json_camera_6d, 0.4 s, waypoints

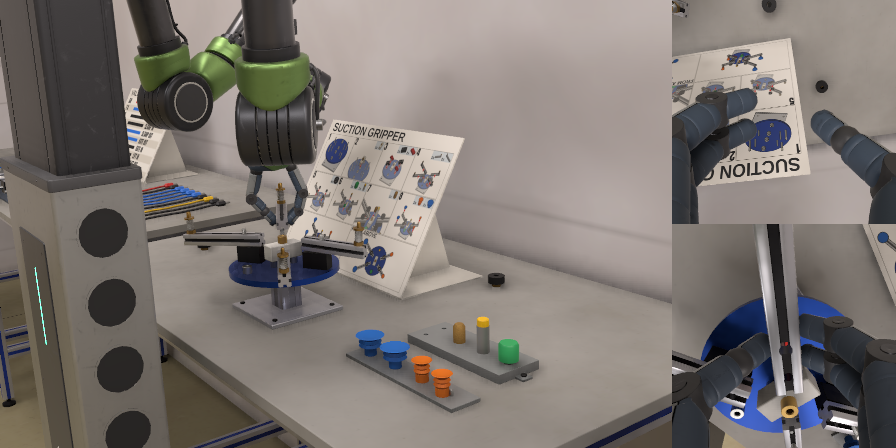R -97 -15 1465, 13 95 29, 99 -15 4, 14, tips 0 -15 145, 12 16 147, -12 16 146. L -114 -279 1689, 5 97 25, -33 -22 92, 36, tips 0 27 145, 12 -26 147, -12 -26 147. Base. Camera 490, -5 -97 -25
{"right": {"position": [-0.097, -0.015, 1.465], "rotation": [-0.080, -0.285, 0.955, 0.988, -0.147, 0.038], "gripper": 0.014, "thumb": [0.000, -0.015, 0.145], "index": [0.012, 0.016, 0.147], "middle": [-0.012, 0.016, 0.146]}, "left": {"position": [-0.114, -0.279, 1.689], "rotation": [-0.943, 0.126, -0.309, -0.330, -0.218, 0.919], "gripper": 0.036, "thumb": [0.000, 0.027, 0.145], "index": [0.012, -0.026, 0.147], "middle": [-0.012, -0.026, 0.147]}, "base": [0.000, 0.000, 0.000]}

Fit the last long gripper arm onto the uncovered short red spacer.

{"right": {"position": [-0.097, -0.010, 1.466], "rotation": [-0.081, -0.330, 0.940, 0.991, -0.130, 0.040], "gripper": 0.000, "thumb": [0.000, 0.005, 0.135], "index": [0.012, -0.004, 0.138], "middle": [-0.012, -0.004, 0.138]}, "left": {"position": [-0.114, -0.279, 1.689], "rotation": [-0.943, 0.126, -0.309, -0.330, -0.218, 0.918], "gripper": 0.036, "thumb": [0.000, 0.027, 0.145], "index": [0.012, -0.026, 0.147], "middle": [-0.012, -0.026, 0.147]}, "base": [0.000, 0.000, 0.000]}
